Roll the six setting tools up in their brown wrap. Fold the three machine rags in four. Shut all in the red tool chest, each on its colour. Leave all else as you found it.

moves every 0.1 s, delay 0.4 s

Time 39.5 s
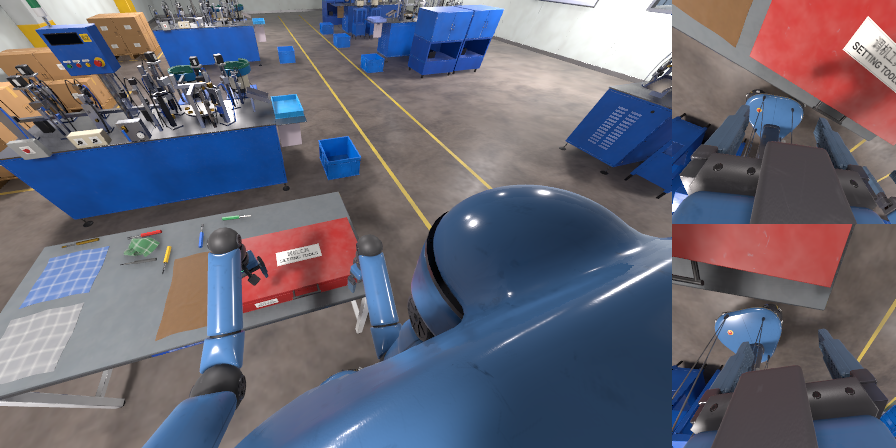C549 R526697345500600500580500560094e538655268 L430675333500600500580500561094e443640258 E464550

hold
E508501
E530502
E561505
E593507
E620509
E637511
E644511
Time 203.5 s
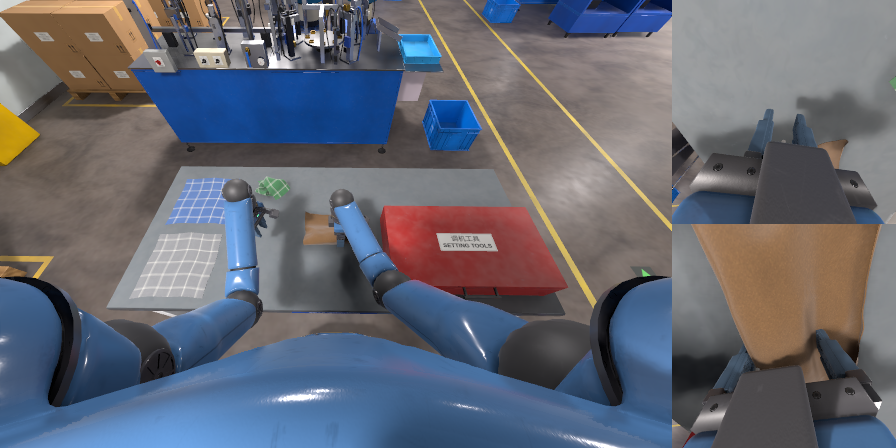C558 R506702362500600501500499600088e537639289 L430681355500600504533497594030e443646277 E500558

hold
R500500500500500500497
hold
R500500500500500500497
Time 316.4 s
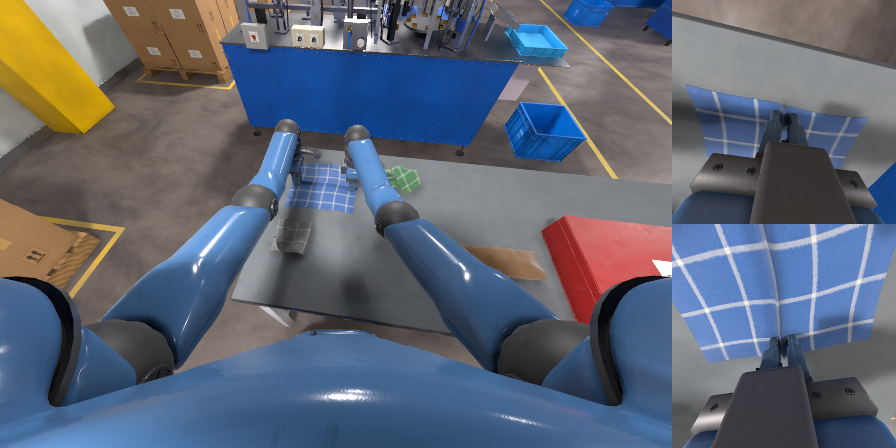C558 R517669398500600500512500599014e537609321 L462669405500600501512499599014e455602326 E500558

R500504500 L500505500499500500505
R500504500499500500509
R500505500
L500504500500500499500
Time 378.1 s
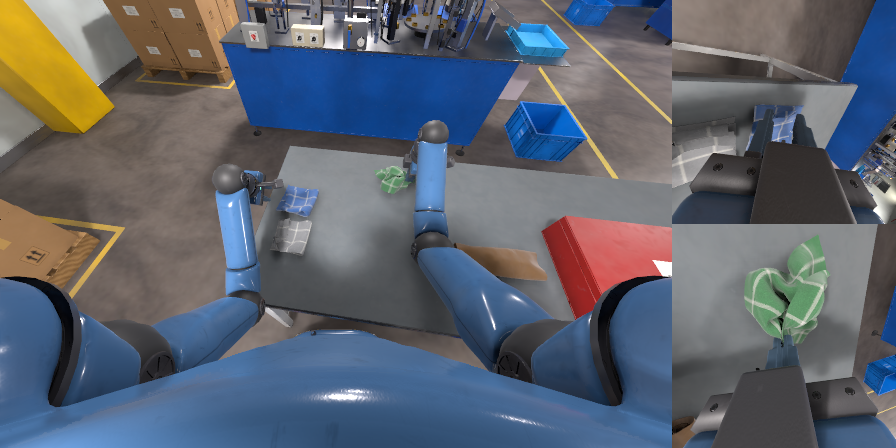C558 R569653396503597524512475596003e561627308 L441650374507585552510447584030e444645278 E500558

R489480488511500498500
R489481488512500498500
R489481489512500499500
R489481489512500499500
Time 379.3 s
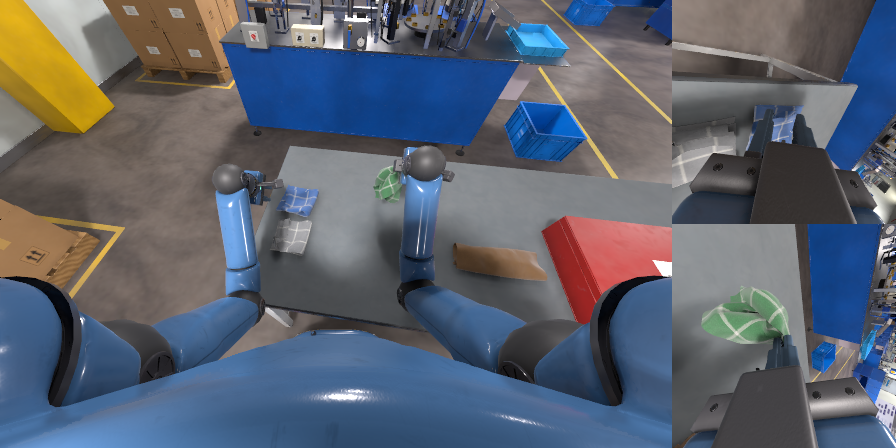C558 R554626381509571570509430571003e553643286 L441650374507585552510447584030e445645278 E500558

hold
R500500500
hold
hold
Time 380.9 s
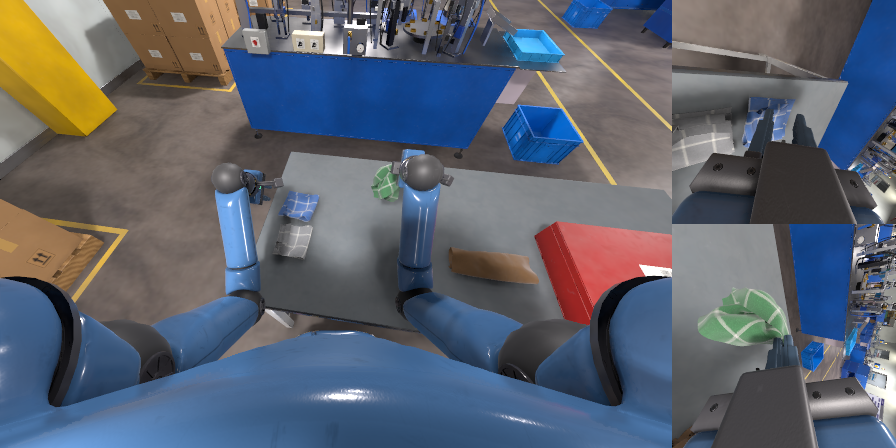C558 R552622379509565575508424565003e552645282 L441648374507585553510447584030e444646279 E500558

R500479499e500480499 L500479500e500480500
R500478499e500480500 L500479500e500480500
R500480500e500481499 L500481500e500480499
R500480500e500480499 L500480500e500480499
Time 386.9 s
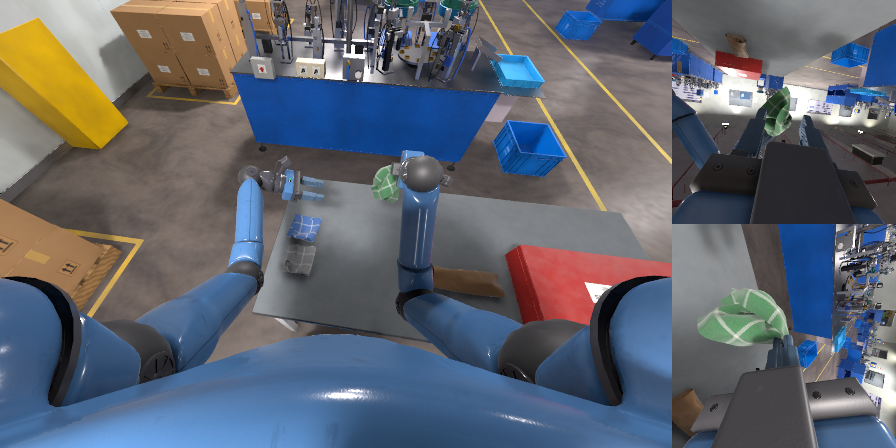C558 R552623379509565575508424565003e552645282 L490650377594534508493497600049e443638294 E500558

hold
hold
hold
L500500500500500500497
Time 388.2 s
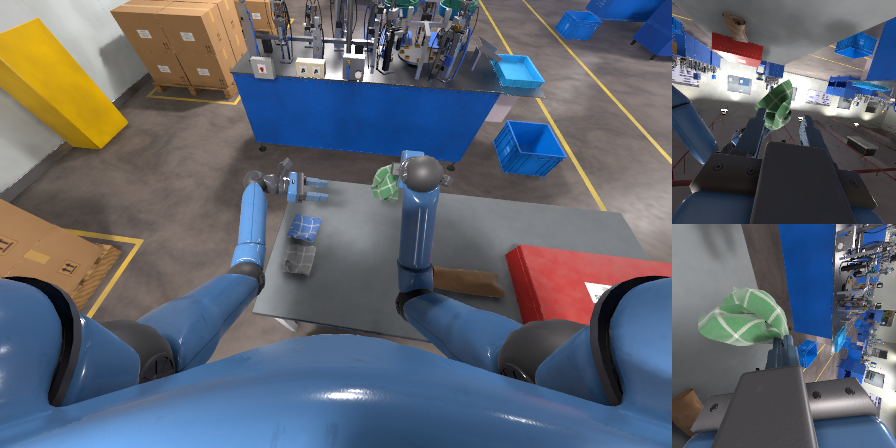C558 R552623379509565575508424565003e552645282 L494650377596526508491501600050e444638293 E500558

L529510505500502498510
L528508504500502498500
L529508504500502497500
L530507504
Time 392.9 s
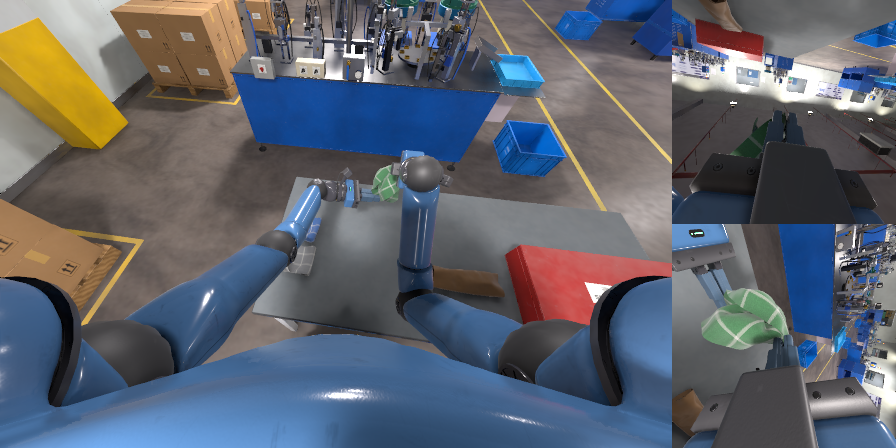C558 R552623379509565575508424565003e552645282 L542663382598518502498500600008e465624308 E500558

L500500500500500500497
hold
hold
hold
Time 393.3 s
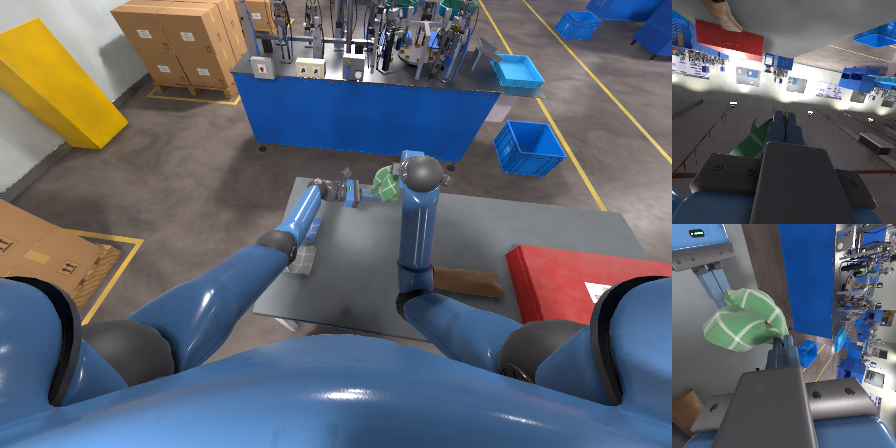C558 R552623379509565575508424565003e552645282 L542663382598518502498500600006e465624308 E500558

hold
hold
R501500500500499500500 L496493498501501502500
R502501500 L492486497503502505500
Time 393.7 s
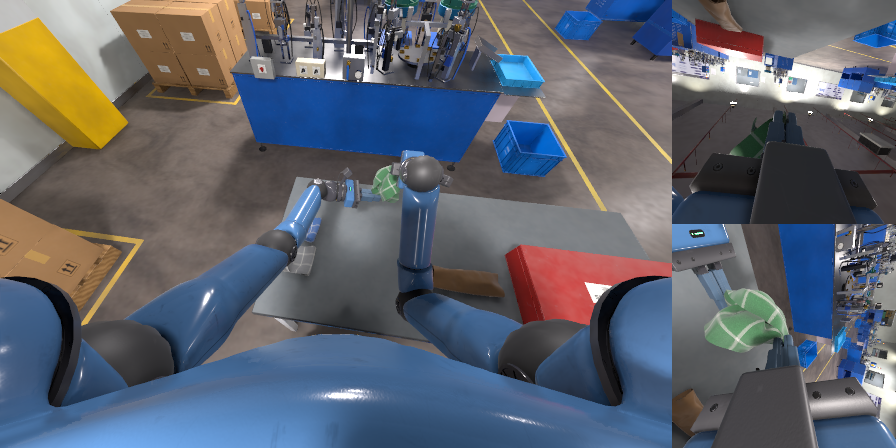C558 R552623379509565575508424565003e552645282 L542663382598518502498500600006e465623309 E500558

R504503500500499501500 L489481495504503508500
R504504499 L488479493505504510500
R505504499500499501500 L488478493505504511500
R505504500500498502500 L488478493505504511500
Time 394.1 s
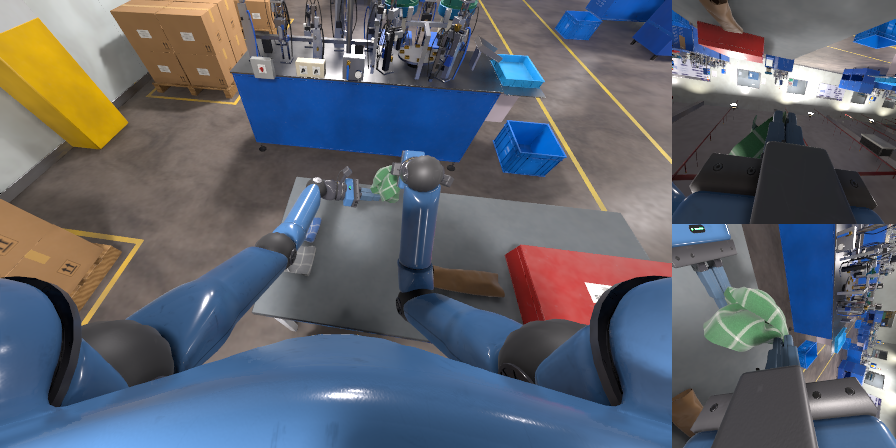C558 R553623379509565575508424565003e552644281 L541661381598520501499499600006e464625307 E500558

R505505500 L489478493505505510500
R505505499499499501500 L489478493505505510500
R504506498499498501500 L489477493506502510500
R504506498499498502500 L490476493507499509500
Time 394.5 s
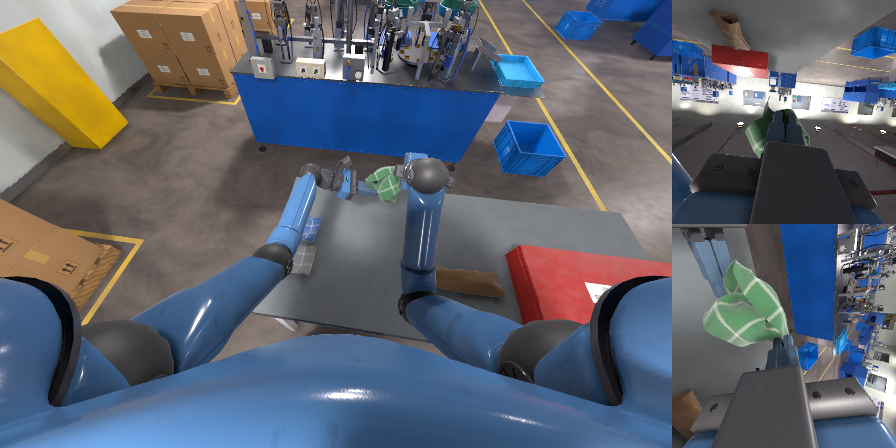C558 R555625379506566575508425565003e554645281 L535652379594535498505491600006e462630303 E500558

R504506497499498502500 L491476492508498508500
R504505497499498502500 L492476492508499507500
R504506496499498502500 L492476493507499507500
R503508496499498502500 L492476494507498508500
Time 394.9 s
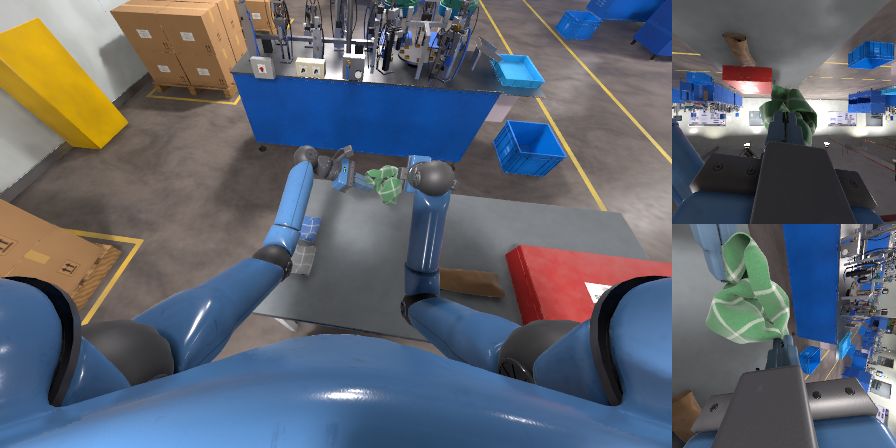C558 R557628378503567574508426567003e555646279 L530641376587550499511484598006e461631301 E500558

R502508497499498502500 L492478494507498507500
R503507497499499502500 L492480494506498506500
R502505497499499501500 L494484495505499505500
R501504498 L496489496503499504500
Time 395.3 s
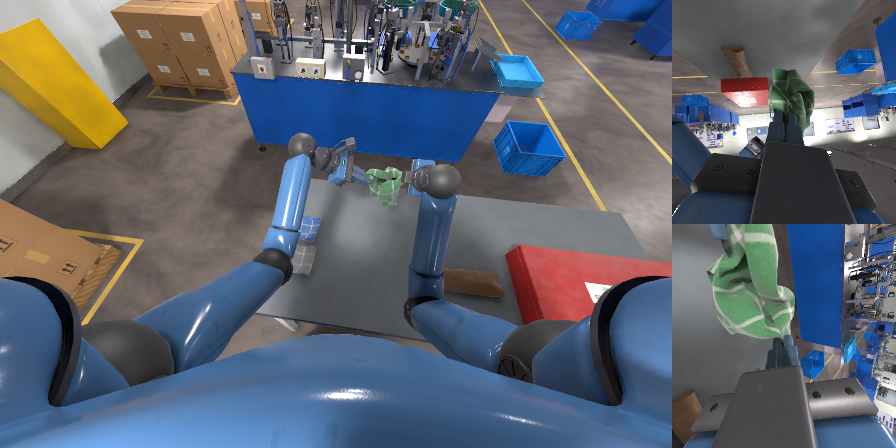C558 R558631377498568573508427568003e557646277 L526631373580559508510474596006e462632300 E500558

L498494498
R500500500500500501500
hold
hold
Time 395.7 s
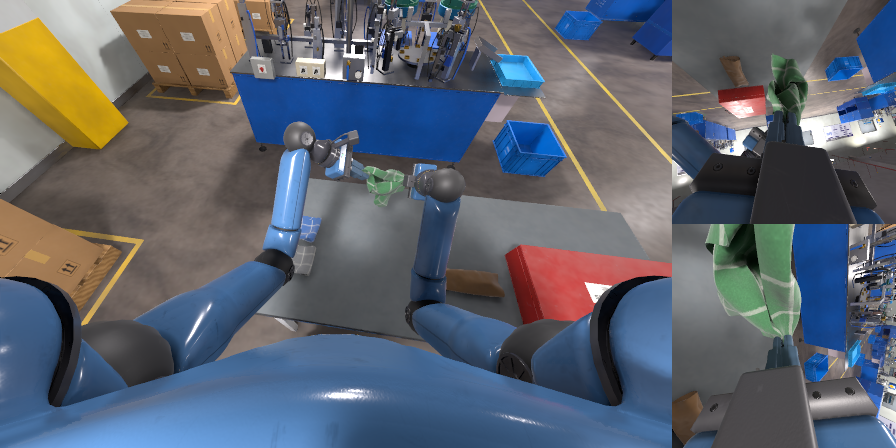C558 R559634376496569572508429570003e558647275 L523623370574565515510467594006e463632300 E500558

hold
hold
L500499499501500500500
R500500500500500500540
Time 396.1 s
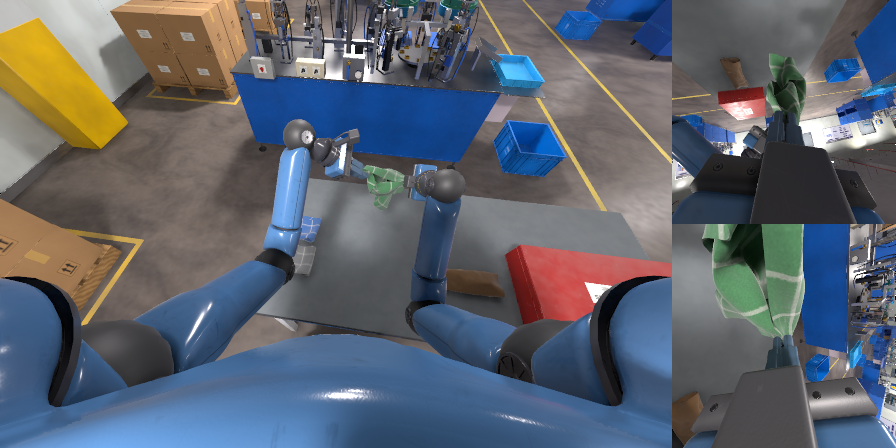C558 R559634376495570572509429570003e558647275 L523622370573566515510467594006e463632300 E500558

R500500500500500500540
R500500500500500500540 L500500500
R500499500500500500540
R500499499500500500527
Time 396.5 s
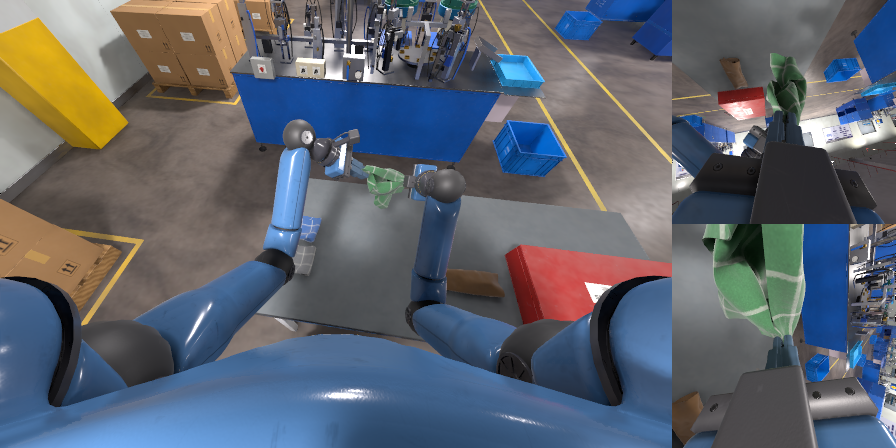C558 R559634376495570572509429570003e558647275 L523622370573566516510466593006e463632300 E500558

hold
hold
R500500500
hold
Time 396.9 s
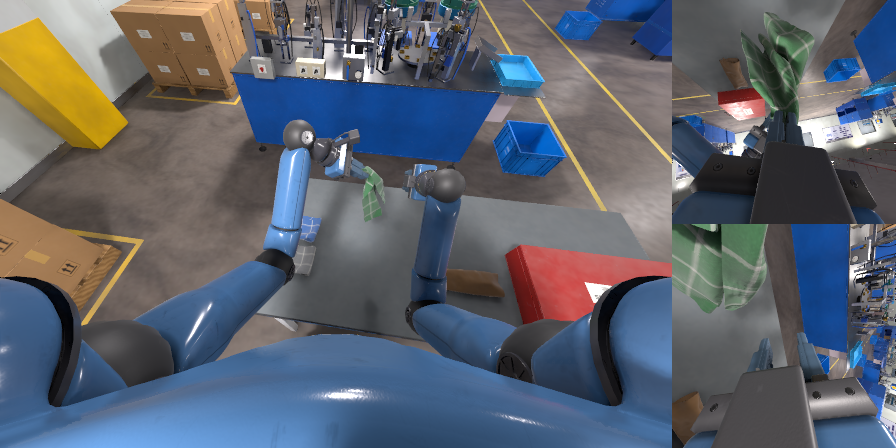C558 R559634376495570572509429570043e558647275 L523622370573566516510466593006e463632300 E500558

hold
hold
hold
hold
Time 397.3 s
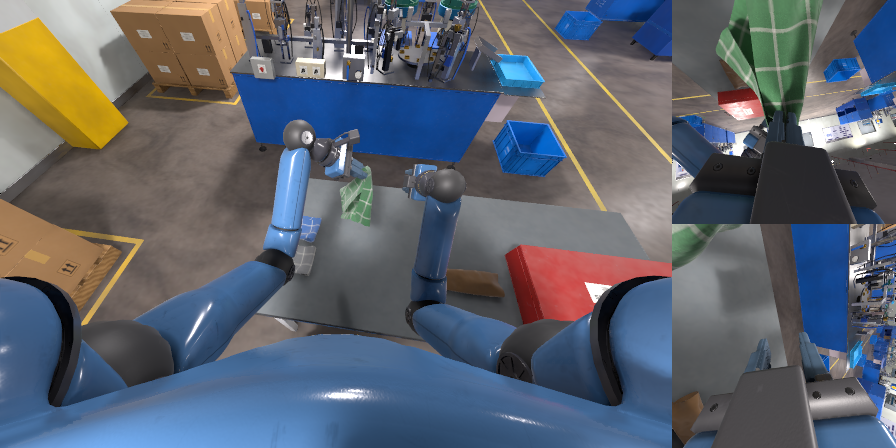C558 R559634376495570572509429570049e558647275 L523622370573566516510466593006e463632300 E500558

hold
R505503496499498502504 L500499498
R511507491497495506500 L500498496
R516510488496493509500 L500496495501501500500
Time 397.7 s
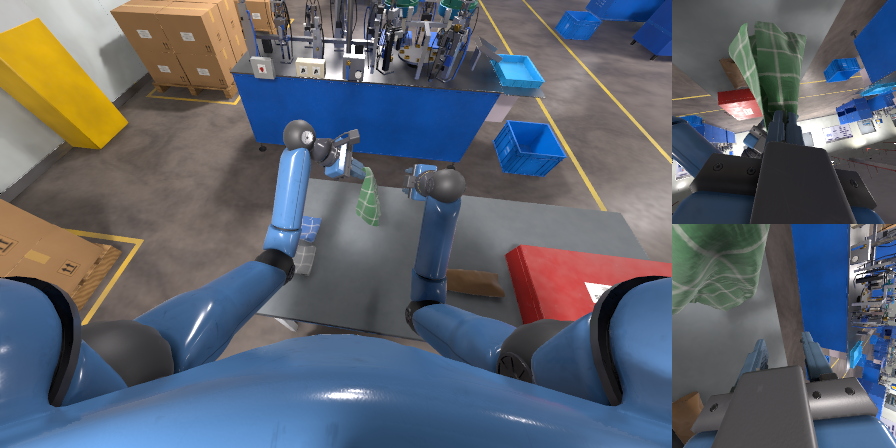C558 R559634376495570572509429570050e558647275 L523622370573566516510466593006e463632300 E500558

R518511486495492511500 L500496495
R518512486495491511500 L500496494
R516512487495491511504 L499496494501500500500
R513513488495492512500 L499497495
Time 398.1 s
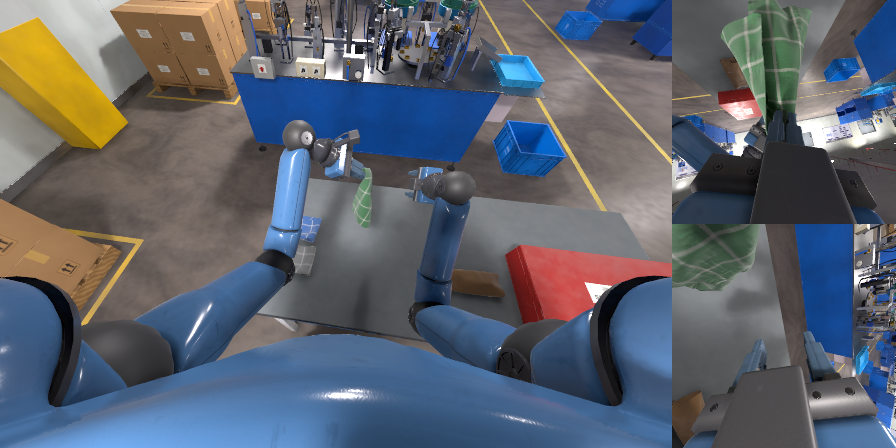C558 R563637373487571569510432572054e560647274 L523621369573566516511466593006e464632299 E500558

R511513488495492511500 L499497495501501500500
R508514488495492511500 L499497495
R504514489494492512500 L499497496501500500500
R502513489494493512500 L499497496
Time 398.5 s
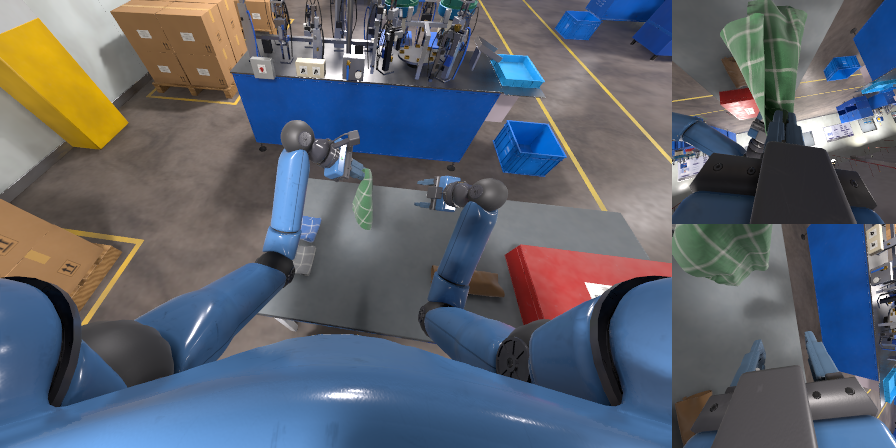C558 R570642368466572560511439579058e566647273 L522620367573566517511464593006e463633299 E500558

R500513490495495512505 L500497495
R499514490494496513500 L500498496501500500500
R499513489494495513500 L499497497
R500513490494495513497 L499497496
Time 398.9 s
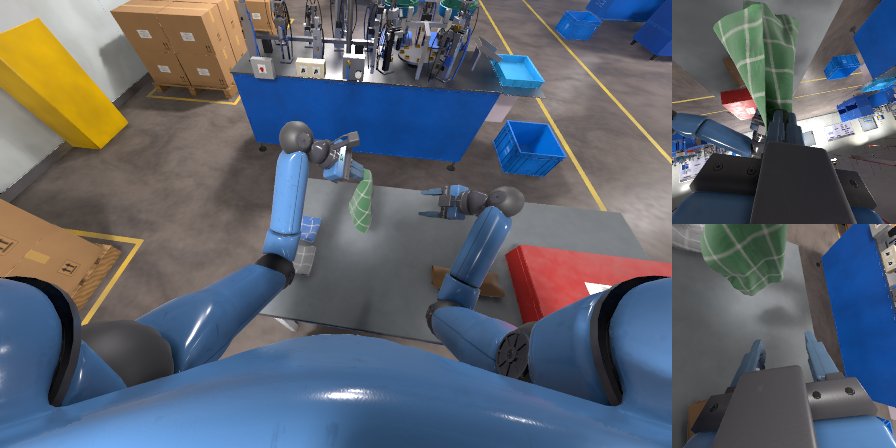C558 R573649363446569549511448585058e570647272 L522619365573566517512463592006e463633298 E500558

R500515491494496513500 L499498496
R499515492494496513500 L500499497501501499500
R498515492494495513507 L500498497
R498516493495496512500 L499498496501500500500
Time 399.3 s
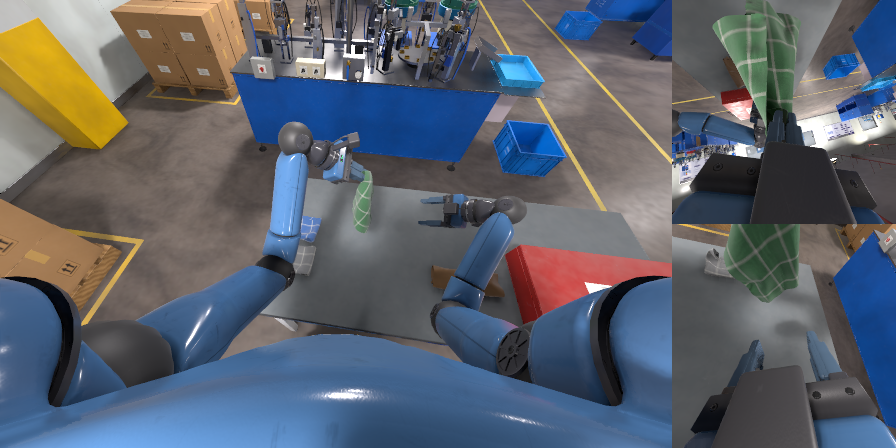C558 R573655358430560539514458590063e573646272 L522617363573565518512462592006e463634297 E500558

R499517493496498512500 L499498496
R499516493496499511500 L500499497
R499514494496500510500 L500499497
R499511496498500508500 L499499498501500500500
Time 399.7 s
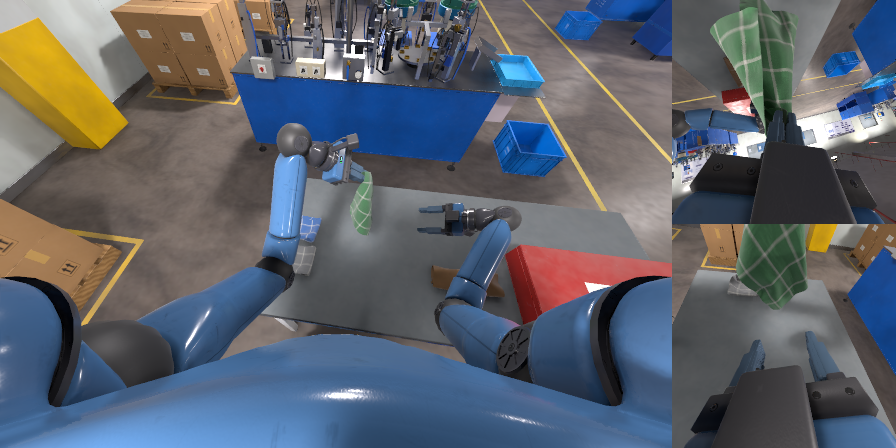C558 R572662354417547528515470594060e575646273 L522617362574565518512461591006e463634296 E500558

R499508498499500505500 L499498498
R499503499499500502500
R499500500
L500500500
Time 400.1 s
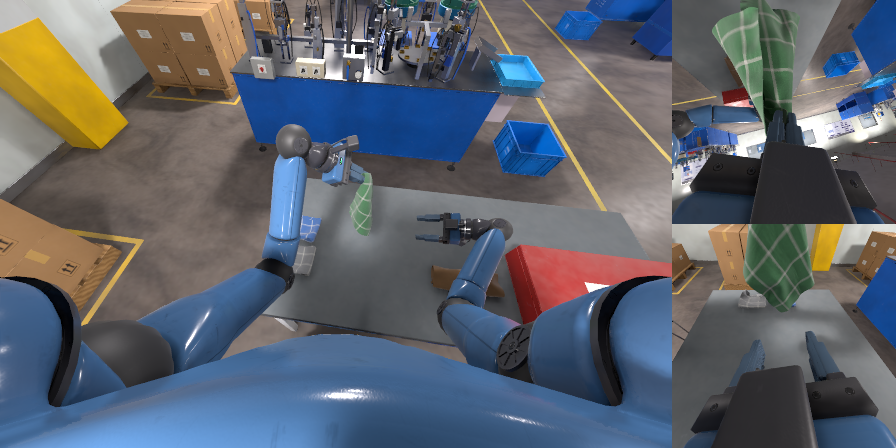C558 R572669352409534525518478596060e577645273 L522617360574565519512460591006e463635296 E500558

R500500500
hold
hold
hold
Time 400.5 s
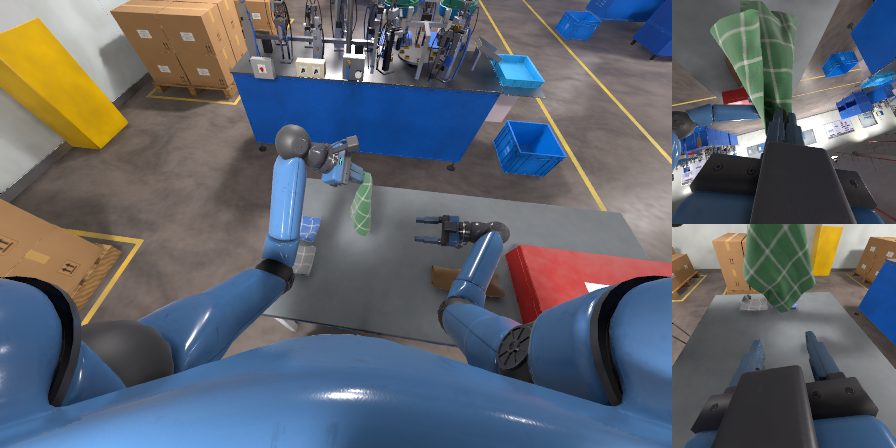C558 R571670352408531524519480596060e577645274 L521616360574565519512460591006e463635295 E500558

hold
hold
hold
hold
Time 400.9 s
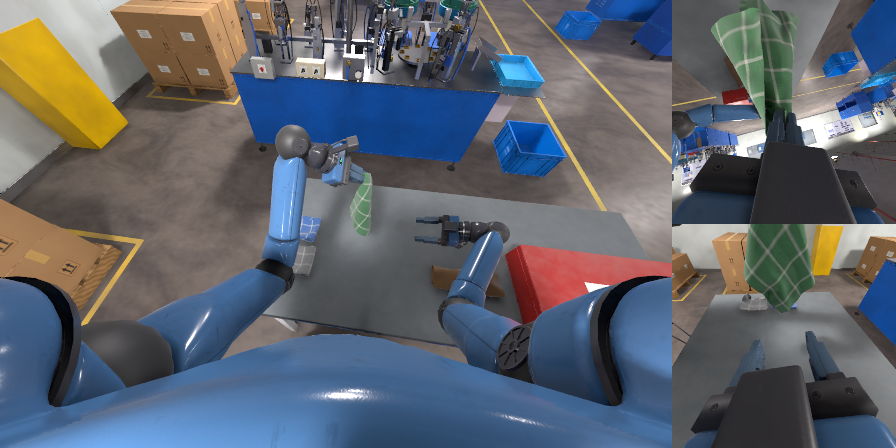C558 R571670352408531524519480596060e577645274 L522616360574565519512460591006e463635295 E500558

hold
hold
hold
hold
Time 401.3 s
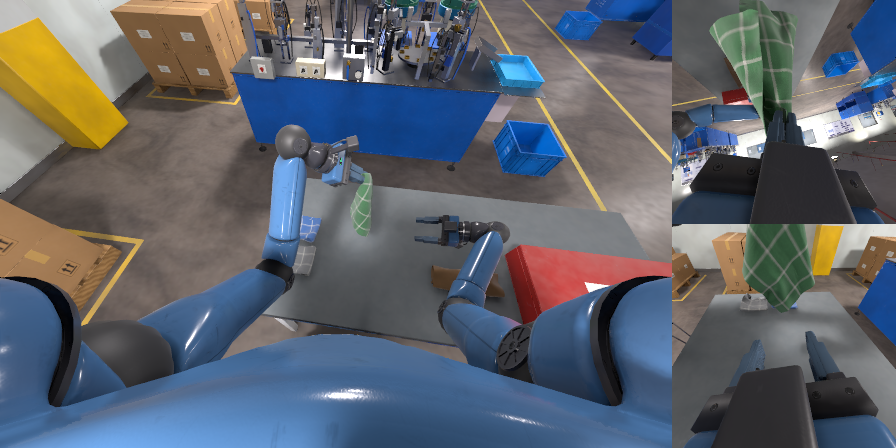C558 R571670352408532524519480596060e577645274 L522616360574565519512460591006e463635295 E500558

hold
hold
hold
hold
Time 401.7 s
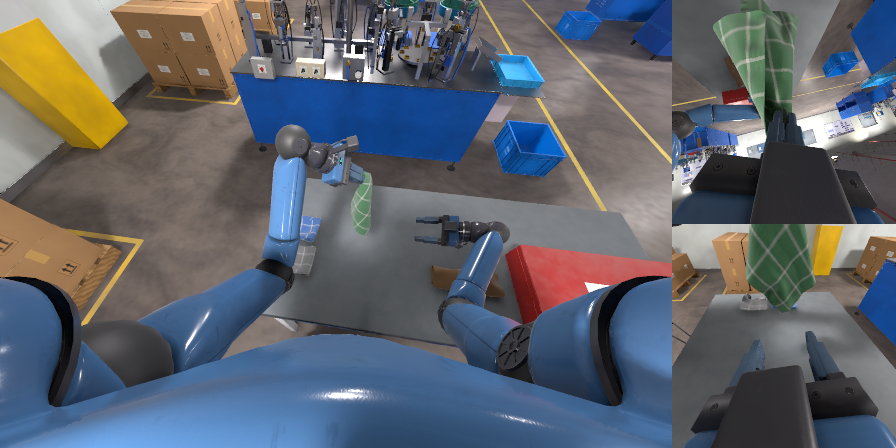C558 R571670352408531524519480596060e577645274 L522616360574565519512460591006e463635295 E500558

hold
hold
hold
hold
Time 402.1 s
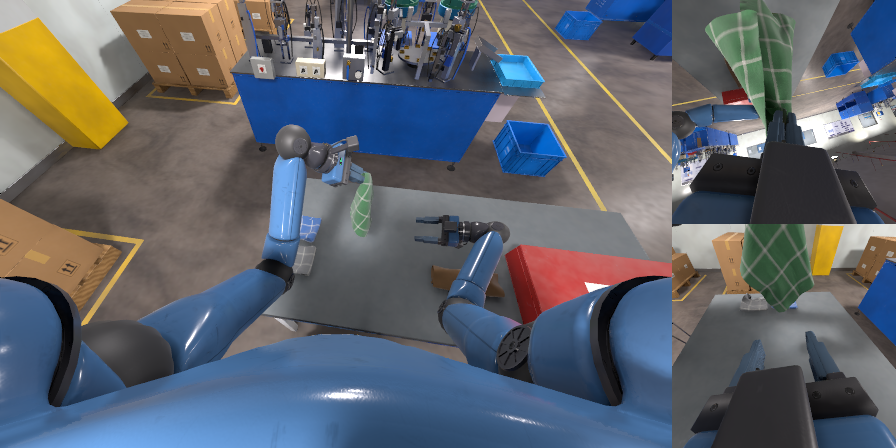C558 R571670352408531524519480596060e577645274 L522616360574565519512460591006e463635295 E500558

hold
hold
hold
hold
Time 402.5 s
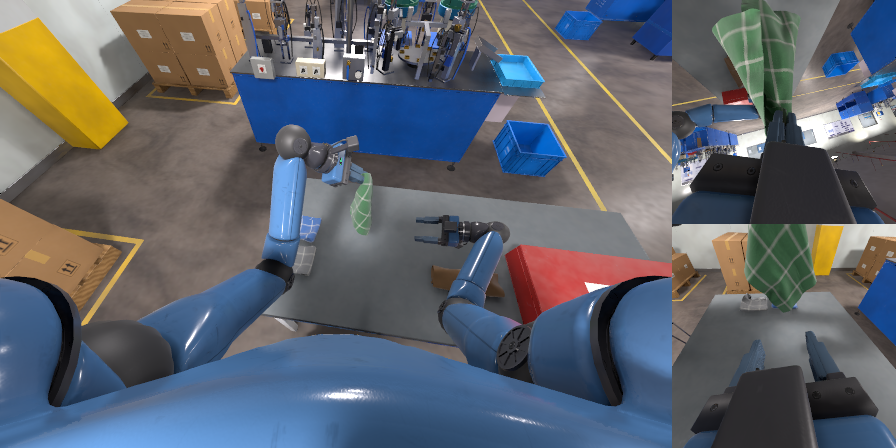C558 R571670352408531524519480596060e577645274 L522616360574565519512460591006e463635295 E500558

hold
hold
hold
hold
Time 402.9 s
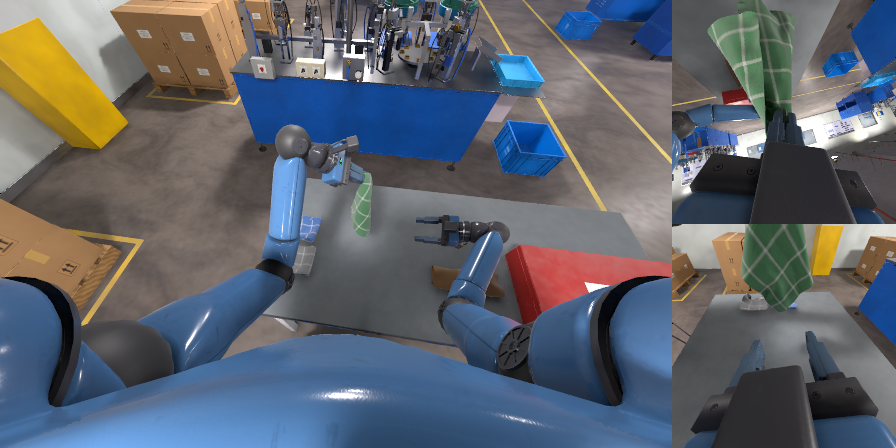C558 R571670352408531524519480596060e577645274 L522616360574565519512460591006e463635295 E500558

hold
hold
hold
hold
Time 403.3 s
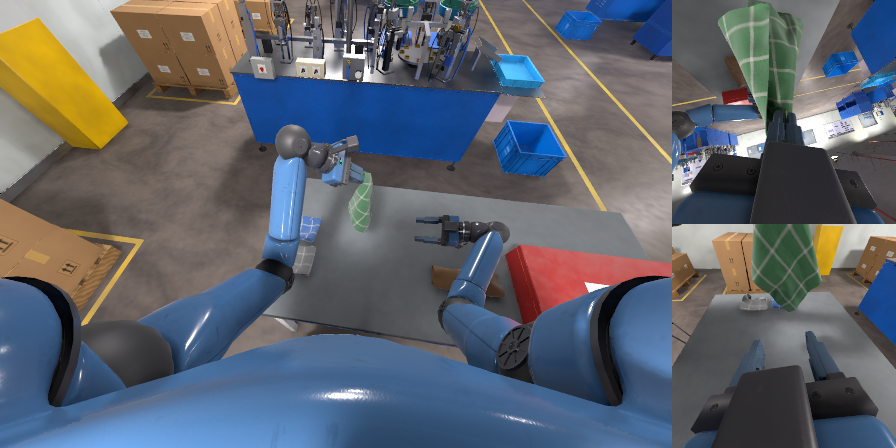C558 R571670352408531524519480596060e577645274 L522616360574565519512460591006e463635295 E500558

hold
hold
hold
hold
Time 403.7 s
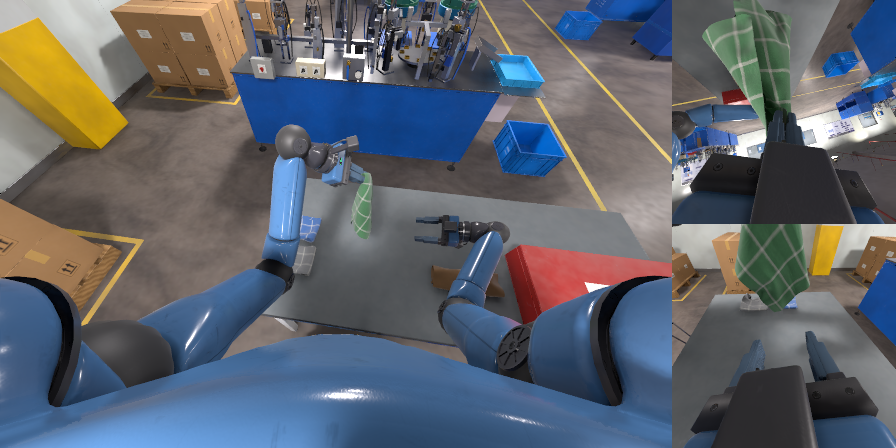C558 R571670352408531524519480596060e577645274 L522616360574565519512460591006e463635295 E500558

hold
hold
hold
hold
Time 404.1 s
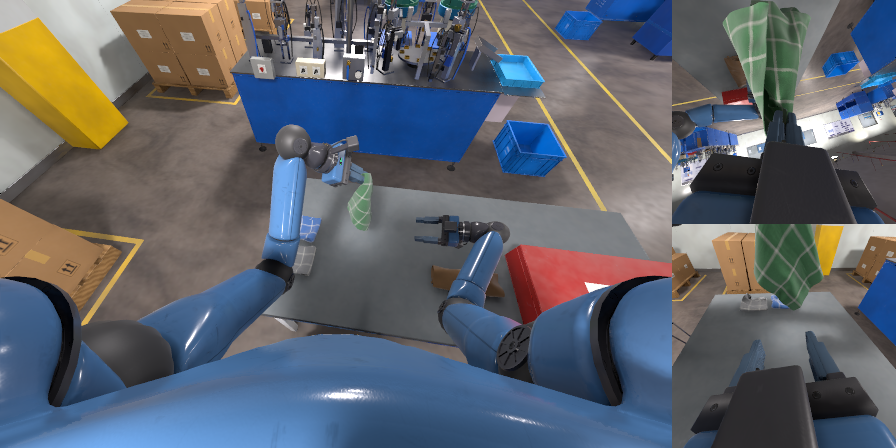C558 R571670352408531524519480596060e577645274 L522616360574565519512460591006e463635295 E500558

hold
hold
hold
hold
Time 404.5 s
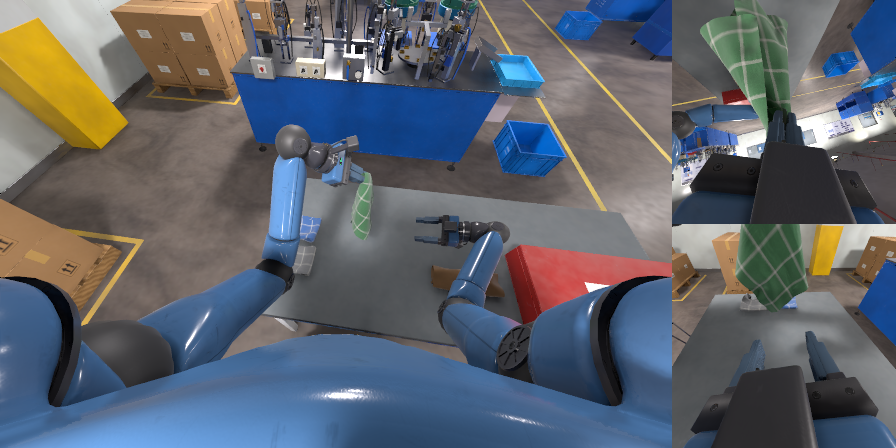C558 R571670352408531524519480596060e577645274 L522616360574565519512460591006e463635295 E500558

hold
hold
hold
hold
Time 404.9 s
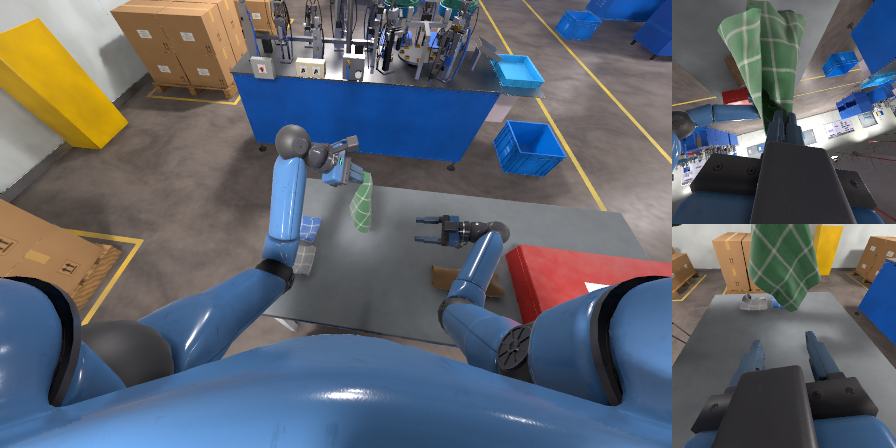C558 R571670352408531524519480596060e577645274 L522616360574565519512460591006e463635295 E500558

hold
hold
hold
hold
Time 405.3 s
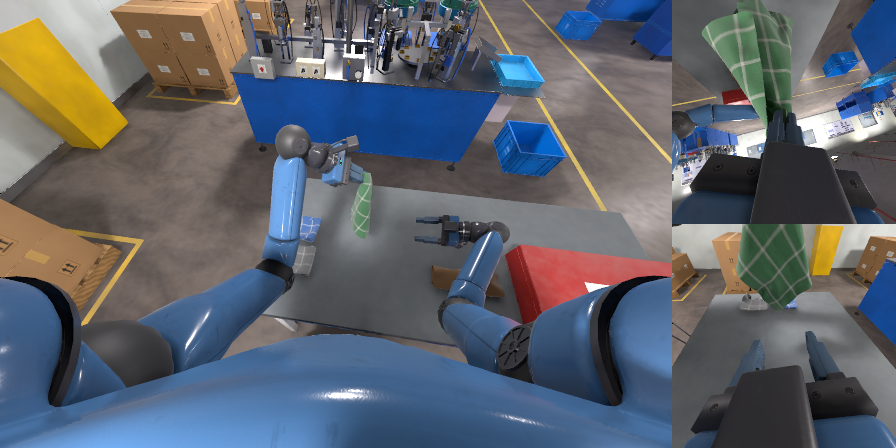C558 R571670352408531524519480596060e577645274 L522616360574565519512460591006e463635295 E500558

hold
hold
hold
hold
